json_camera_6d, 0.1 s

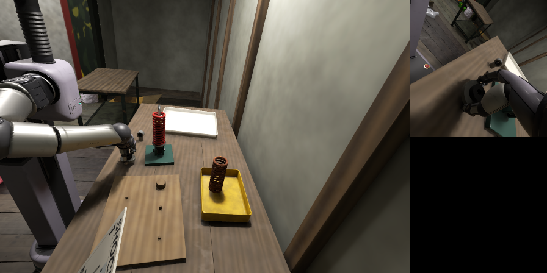R -323 90 798, -12 85 51, -10 -52 85, 50, tips 13 9 104, 20 72 105, 5 72 105, -9 34 53. Base. Camera 539, 12 -86 -50
{"arm": {"position": [-0.323, 0.090, 0.798], "rotation": [-0.988, -0.049, -0.147, -0.101, -0.517, 0.850], "gripper": 0.050, "thumb": [0.013, 0.009, 0.104], "index": [0.020, 0.072, 0.105], "middle": [0.005, 0.072, 0.105], "ring": [-0.009, 0.034, 0.053]}, "base": [0.000, 0.000, 0.000]}

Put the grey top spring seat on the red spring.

{"arm": {"position": [-0.318, 0.050, 0.775], "rotation": [-0.989, -0.056, -0.136, -0.088, -0.513, 0.854], "gripper": 0.035, "thumb": [0.014, 0.035, 0.099], "index": [0.019, 0.056, 0.104], "middle": [0.005, 0.057, 0.102], "ring": [-0.009, 0.034, 0.051]}, "base": [0.000, 0.000, 0.000]}
